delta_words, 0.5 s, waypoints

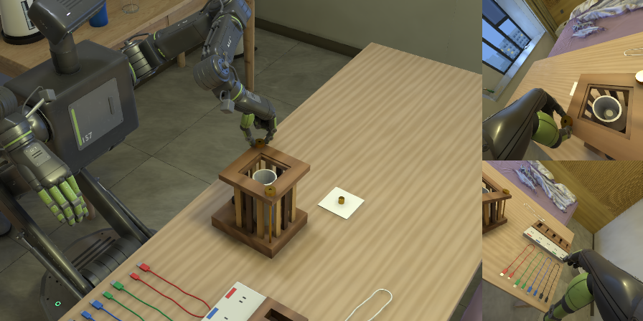R -377 821 879, 0 100 0, 80 0 -60, 96, tips 15 -12 123, 21 106 124, 4 106 125, -13 107 122, -28 104 102. L 19 912 1178, 0 100 0, -99 0 -17, 9, tips 16 -30 124, 16 -63 125, 7 -45 62, -10 -43 56, -22 -41 51. Base. Camera 1128, -2 64 77, 100 3 0

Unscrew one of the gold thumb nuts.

R right 0 L near 1 tipaway 0 open 12t500507500i500491500m500502507r500502506l501502505 B500500500
